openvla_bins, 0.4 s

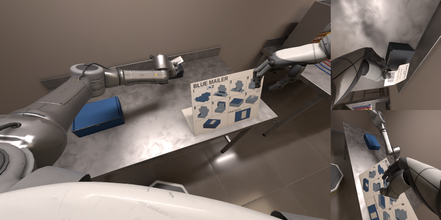R 346 -85 445, 0 58 82, -87 -40 28, 27, tips 15 29 134, 25 72 135, 7 72 135, -11 43 72. L 72 -302 861, 52 -64 57, -3 -68 -74, 0, tips 18 -45 135, 26 -57 135, 6 -56 135, -11 -45 62. Base. Camera 676, 0 -58 -81

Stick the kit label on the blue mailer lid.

130 128 129 128 128 128 67 128 128 128 128 128 128 128 128 128 128 128 128 129 128 129 128 128 128 0 127 128 128 128 128 128 128 128 128 128 128 128 123 133 133
